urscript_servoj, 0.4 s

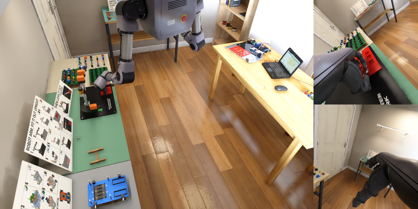R joints -8 14 136 10 -64 29, 473 -277 1246, 43 27 -86, 90 -22 38, 96, tips 15 -12 123, 26 105 124, 5 106 125, -16 106 122, -40 102 103. L joints -16 15 82 44 -31 -43, 332 328 838, 5 -3 -100, -94 34 -5, 8, tips 14 -30 108, 22 -63 109, 5 -43 74, -11 -40 66, -27 -37 59. Torso joints 795. Base. Camera -959 763 1947, 59 -43 -69, -59 -81 0
servoj([-0.1384, 0.2492, 2.3731, 0.1776, -1.1192, 0.5070]) # right
rq_move(0) # right
set_thumb([0.015, -0.012, 0.123]) # right
set_index([0.026, 0.105, 0.124]) # right
set_middle([0.005, 0.106, 0.125]) # right
set_ring([-0.016, 0.106, 0.122]) # right
set_little([-0.040, 0.102, 0.103]) # right
servoj([-0.2812, 0.2535, 1.4228, 0.7749, -0.5479, -0.7450]) # left
rq_move(233) # left
set_thumb([0.014, -0.030, 0.108]) # left
set_index([0.022, -0.063, 0.109]) # left
set_middle([0.005, -0.043, 0.074]) # left
set_ring([-0.011, -0.040, 0.066]) # left
set_little([-0.027, -0.037, 0.059]) # left
set_torso([0.795])
set_base([0.000, 0.000, 0.0000])

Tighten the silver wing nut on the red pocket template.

servoj([-0.1387, 0.2477, 2.3730, 0.1773, -1.1191, 0.5059]) # right
servoj([-0.4200, 0.1587, 1.6088, 0.0720, -0.5921, 0.1276]) # left
rq_move(241) # left
set_thumb([0.014, -0.031, 0.107]) # left
set_index([0.022, -0.061, 0.107]) # left
set_middle([0.005, -0.044, 0.074]) # left
set_base([0.000, 0.000, 0.0001])
